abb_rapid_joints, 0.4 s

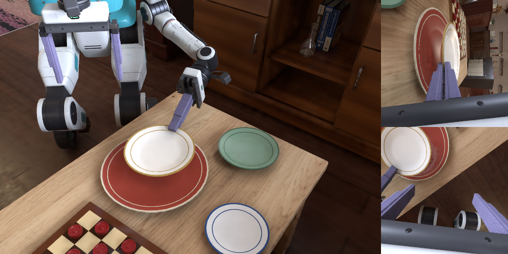R joints 91 0 -93 79 -88 87 -101, 435 71 678, 0 0 -100, 0 -100 0, 128. L joints -17 -2 30 99 77 -59 3, 438 266 498, 81 -47 -35, 30 -17 94, 3. Torso joints 122. Camera 1153 229 1115, -75 9 -65, 11 99 1
T_ROB_R: MoveAbsJ [91.3,-0.3,-93.4,79.2,-88.2,86.9,-100.5], vmax, fine, tool0;
T_ROB_R: g_MoveTo 128.0;
T_ROB_L: MoveAbsJ [-17.4,-2.5,29.7,99.0,77.4,-59.3,3.3], vmax, fine, tool0;
T_ROB_L: g_MoveTo 3.2;
Set_torso [122.4];

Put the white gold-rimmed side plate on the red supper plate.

T_ROB_R: MoveAbsJ [91.2,-0.2,-93.4,79.3,-88.2,86.8,-100.5], vmax, fine, tool0;
T_ROB_L: MoveAbsJ [-15.5,-0.7,25.3,94.3,77.9,-54.5,2.2], vmax, fine, tool0;
T_ROB_L: g_MoveTo 0.3;
